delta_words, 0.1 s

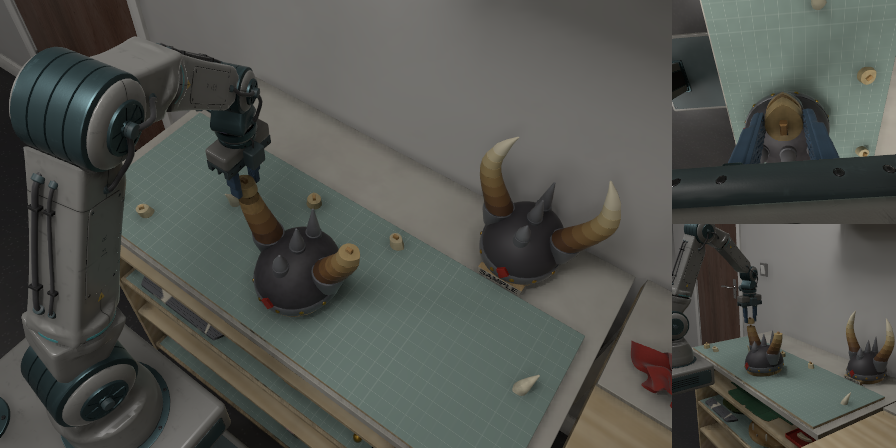R -151 804 692, 0 100 0, 58 0 81, 38. Base. Camera 1042, 1 80 60, 100 -2 0

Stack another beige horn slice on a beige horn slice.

R right 2 down 3 near 2 close 10 B500500500
